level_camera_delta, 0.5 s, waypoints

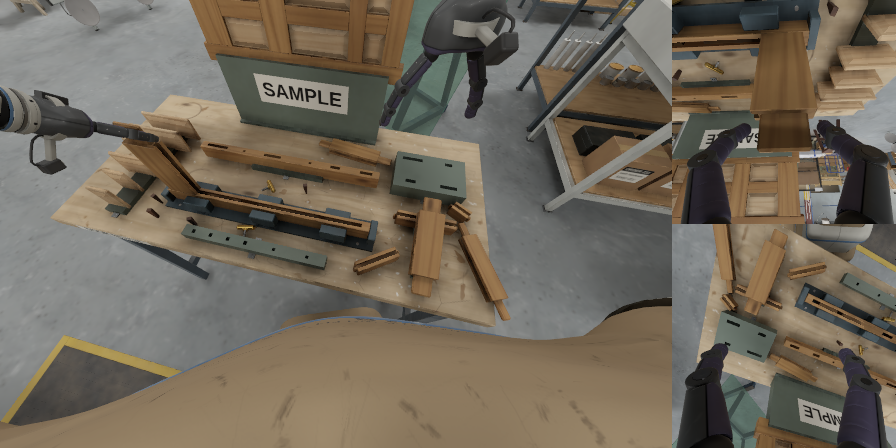R 155 238 336, 0 100 0, -99 0 -13, 126, tips 0 -74 146, 0 74 147. L -429 325 389, 16 77 62, -97 1 24, 77, tips 0 47 146, 0 -47 147. Base. Camera 572, 0 88 48, 100 0 0

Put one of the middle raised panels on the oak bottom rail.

R500500499500500500500 L494470476500500500499t500500500i500500500
